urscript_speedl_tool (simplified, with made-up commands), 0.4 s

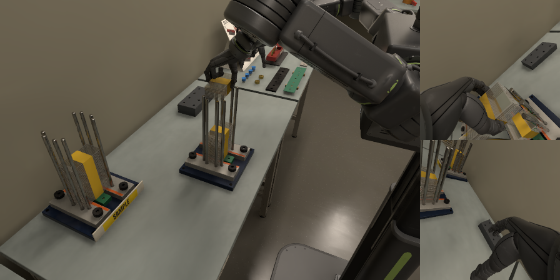R 172 445 1068, 0 100 0, -100 0 2, 77, tips 13 -6 105, 20 84 105, 6 83 105, -9 34 55, -18 33 50. L 39 380 775, 0 100 0, 90 0 -43, 50, tips 13 -9 105, 20 -71 105, 5 -71 105, -9 -36 47, -18 -35 43. Base. Camera 691, 0 61 79, 100 -1 0

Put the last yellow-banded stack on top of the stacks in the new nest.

right: speedl(in_tool([0.000, 0.000, 0.000, 0.00, 0.00, 0.00]), a=5)
right: rq_move(12)
right: set_thumb([0.000, 0.000, 0.000])
right: set_index([0.000, 0.000, 0.000])
right: set_middle([0.000, 0.000, 0.000])
right: set_ring([0.000, 0.000, 0.000])
right: set_little([0.000, 0.000, 0.000])
left: speedl(in_tool([0.000, 0.001, 0.034, 0.00, 0.00, 0.00]), a=5)
left: rq_move(143)
left: set_thumb([0.000, 0.000, 0.000])
left: set_index([0.000, 0.000, 0.000])
left: set_middle([0.000, 0.000, 0.000])
left: set_ring([0.000, 0.000, 0.000])
left: set_little([0.000, 0.000, 0.000])
set_base([0.000, 0.000, 0.000])
